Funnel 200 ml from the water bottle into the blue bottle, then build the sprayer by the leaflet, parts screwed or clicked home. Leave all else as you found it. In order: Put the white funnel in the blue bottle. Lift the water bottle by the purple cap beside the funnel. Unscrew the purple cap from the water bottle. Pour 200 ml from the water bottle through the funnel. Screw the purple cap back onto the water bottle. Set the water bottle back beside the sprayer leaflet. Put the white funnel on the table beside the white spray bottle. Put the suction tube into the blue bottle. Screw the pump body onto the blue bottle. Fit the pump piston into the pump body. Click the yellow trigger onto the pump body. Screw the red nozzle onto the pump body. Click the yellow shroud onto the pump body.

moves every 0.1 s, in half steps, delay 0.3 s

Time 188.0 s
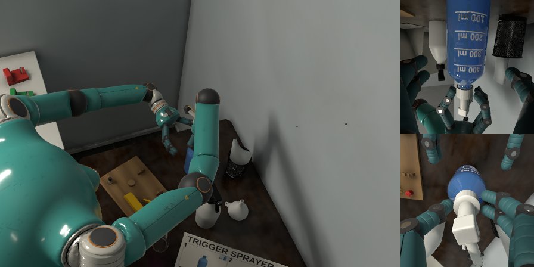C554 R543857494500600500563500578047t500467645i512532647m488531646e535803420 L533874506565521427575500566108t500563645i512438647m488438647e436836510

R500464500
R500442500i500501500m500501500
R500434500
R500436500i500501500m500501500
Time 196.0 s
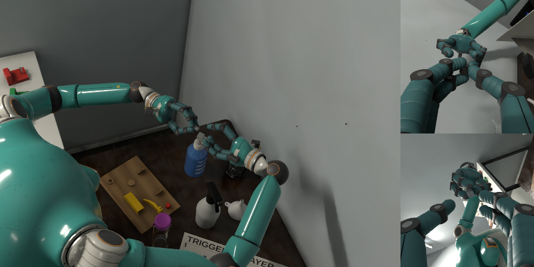C554 R545805468426521564498594467032t500475645i512524647m488524646e555815368 L532810478573480435482586453000t500509645i512491647m488495646e416840515

L500500500m500502499
Li500504498
hold
R492502508502496501500i500499500
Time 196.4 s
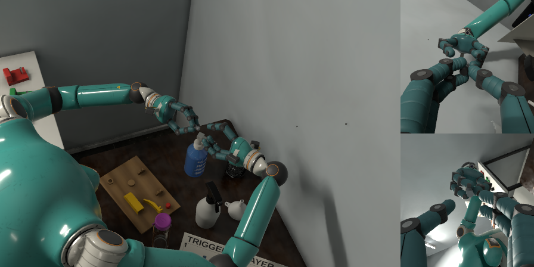C554 R545805468426521564498594466032t500475645i512524647m488524646e555815367 L532810478573479435483586452000t500509645i512491647m488495646e417840515

R477508524503490505500t500503499i500497499m500497499
R468512532501490506500t500502500i500497500m500497500
R469510528501494504500t500501500i500499500m500499500
R479504517t500504500i500497500m500497500
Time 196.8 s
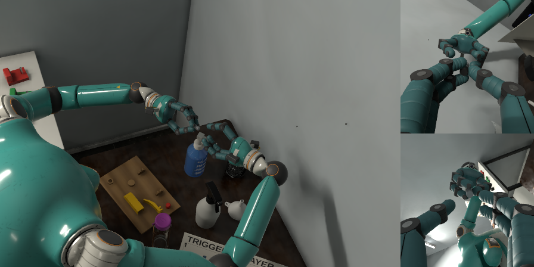C554 R544805469425520563498595467032t500475645i512523647m488524646e554816371 L532810478573479435483586452000t500509645i512491647m488495646e416840515

R491502506t500499500i500500501m500501500
Rt500502500i500497500m500498500
Rt500500501i500500501m500499501
Rt500502500i500498499m500499500
